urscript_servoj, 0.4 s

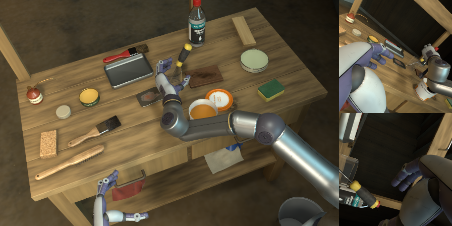R joints -15 59 67 -121 75 47, 758 -254 198, 14 -98 -16, 97 10 22, 69, tips 16 9 137, 26 94 138, 5 94 138, -16 95 134. L joints 15 31 72 60 70 -25, 560 202 201, -19 -93 -31, -98 20 0, 106, tips 15 27 126, 30 -130 128, 6 -131 128, -19 -131 124. Camera 172 389 1143, 42 -41 -81, -76 -65 -7
servoj([-0.2570, 1.0374, 1.1780, -2.1183, 1.3168, 0.8182]) # right
rq_move(89) # right
set_thumb([0.016, 0.009, 0.137]) # right
set_index([0.026, 0.094, 0.138]) # right
set_middle([0.005, 0.094, 0.138]) # right
set_ring([-0.016, 0.095, 0.134]) # right
servoj([0.2616, 0.5411, 1.2583, 1.0551, 1.2181, -0.4304]) # left
rq_move(0) # left
set_thumb([0.015, 0.027, 0.126]) # left
set_index([0.030, -0.130, 0.128]) # left
set_middle([0.006, -0.131, 0.128]) # left
set_ring([-0.019, -0.131, 0.124]) # left

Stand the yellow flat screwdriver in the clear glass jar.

halt
